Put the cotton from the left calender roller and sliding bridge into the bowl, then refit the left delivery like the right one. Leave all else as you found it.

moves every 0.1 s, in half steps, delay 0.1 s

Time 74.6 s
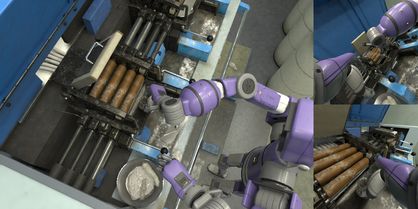C568 R487724343451587503507500600023t515520624i515572625m506545563r490543556e576700346 L505698273461588526550544426042t515493624i515414626m506457574r490460566e555713187

R498508501e495510509
Re500504504
hold
R501500502
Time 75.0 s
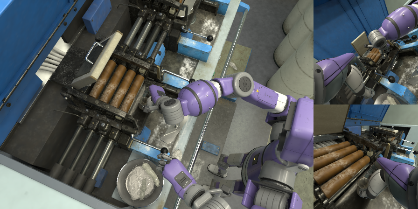C568 R486726344450587503506500600023t515520624i515572625m506545563r490543556e575702348 L505698273461588526550544426042t515493624i515414626m506457574r490460566e554713187

hold
hold
hold
R503502501500500511500
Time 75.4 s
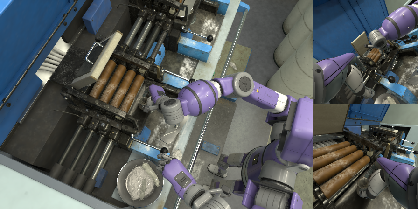C568 R486726344450587503506500600023t515520624i515572625m506545563r490543556e575703348 L505698273461588526550544426042t515493624i515414626m506457574r490460566e554713187

R505506502501500522500
R508510503501500528500
R510512502502500530500
R509512500501500528500
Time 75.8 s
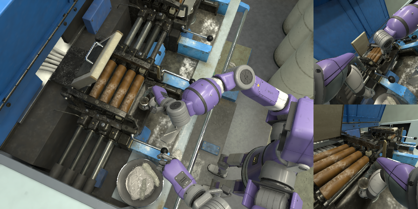C568 R487728345437578505507500600023t515520624i515572625m506545563r490543556e577702355 L506698273461588526550544426042t515493624i515414626m506457574r490460566e554713187

R506510499500500520500
R503510501500500509500
R500510500e503498503
R500508500
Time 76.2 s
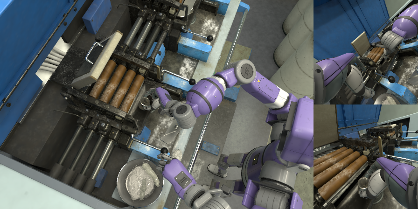C568 R487730345428570505506500600023t515520624i515572625m506545563r490543556e580703361 L505698273461588526550544426042t515493624i515414626m506457574r490460566e554713187

R502506499500500500500
R504506500
R504506500
R500504500500500489500
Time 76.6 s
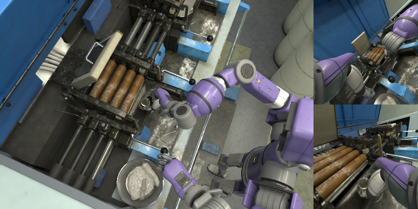C568 R488731345428570505507500600023t515520624i515572625m506545563r490543556e580703362 L505698273461588526550544426042t515493624i515414626m506457574r490460566e555713187

R494504501498500477500
R489502500499500472500
R489504500499500472500t502510499r500501499
R489504500499500474500
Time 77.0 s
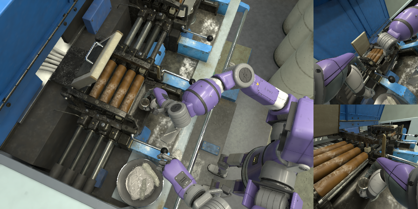C568 R487732345440580504507500600023t515520624i515572625m506545563r490543556e578704357 L505698273461588526550544426042t515493624i515414626m506457574r490460566e555713187

R491504500498500477500
R496502500499500487500
R498500501500500496500
R501500502
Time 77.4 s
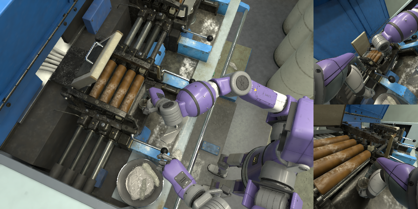C568 R486733345452587503507500600023t516520624i515572625m506545563r490543556e574705350 L505698273461588526550544426042t515493624i515414626m506457574r490460566e555713187

hold
R500500500
Lt500502500i501496500m500500504
Lt500508501i503490501m499498521
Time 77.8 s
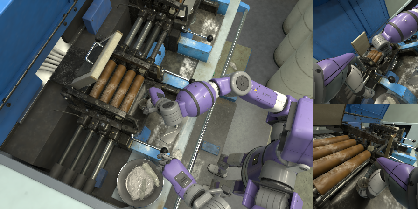C568 R486733345452587503507500600023t516520624i515572625m506545563r490543556e574705350 L505698273461588526550544426043t515493624i515414626m506457574r490460566e555713187

Lt500515500i506485500m499477542
Lt500516498i506488499m500445544
Lt500511498i506491498m501447528
Lm501463509
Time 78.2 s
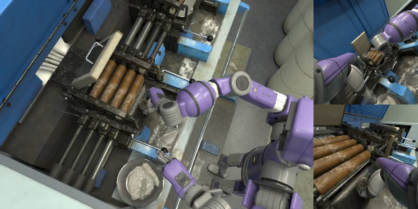C568 R486733345452587503507500600023t516520624i515572625m506545563r490543556e574705350 L505698273461588526550544426084t515508624i521399626m505421623r490460566e555713187

Rt500509498 Lm501483500
hold
Rt500507499i501493499 Lt500498501i500503501m500502499
Rt500502500i500498500 Lt500492501i500509501m500510500
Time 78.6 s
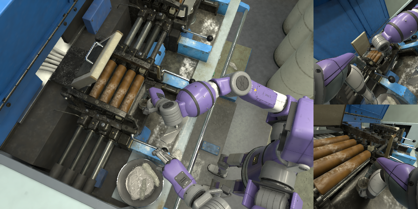C568 R486733345451587503507500600023t516520624i515572625m506545563r490543556e574705350 L505698273461588526550544426096t515512623i524395624m506395625r490460566e555713187

Rt500499500i500501500 Lt500489501i500512501m500512500
Ri500501500 Lt500487501i500511500m500512500
Rt500498500i500502500 Li500510500m500512500
Ri500502500 Lt500495499i500510500m500512500
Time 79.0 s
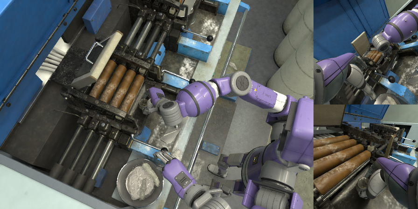C568 R486733345451587503507500600026t516519624i515574626m506545563r490543556e574705350 L505698273461588526550544426075t515499626i524408626m506410625r490460566e555713187

Rt500495500i500506500m500500502r500499502 Lt500497498i500510500m500512500
Rt500491500i500509500m500499506r500499505 Lt500492499i500510499m500512500
Ri500508500m500498507r500499505 Lt500489500i500511500m500510500
Rm500499507r500499505 Lt500488500i500507500m500505500
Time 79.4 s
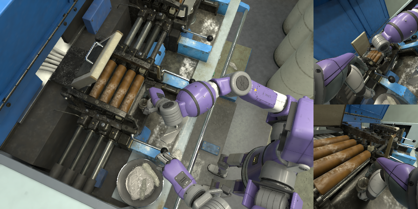C568 R486733345451587503507500600035t516512624i515581626m506544567r490542559e574705350 L505698273461588526550544426053t515492624i524422625m506425625r490460566e555713187

Rm500500505r500499505 Lt500489500i500505500m500503500
Rr500499504 Lt500501500i500501500
Rt499500500m500501502r500499503 Lt500497499i499505499m500504499r500500499
Lt500499500i500502500m500501500r501500500
